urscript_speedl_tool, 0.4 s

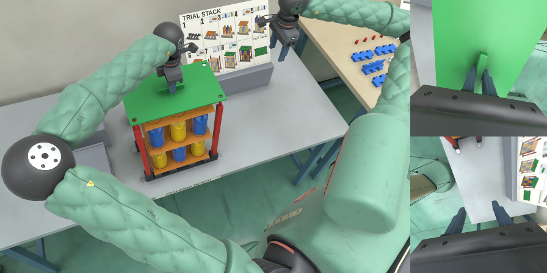R 292 796 863, 0 100 0, -35 0 94, 60. L -78 822 705, -1 100 0, 36 1 -93, 16. Base. Camera 1997, 4 85 53, 100 -4 0

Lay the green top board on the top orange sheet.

speedl(in_tool([0.002, 0.002, 0.001, 0.00, 0.00, 0.00]), a=5) # right
rq_move(117) # right
speedl(in_tool([0.003, 0.005, 0.024, 0.00, 0.00, 0.00]), a=5) # left
rq_move(254) # left
set_base([0.000, 0.000, 0.000])
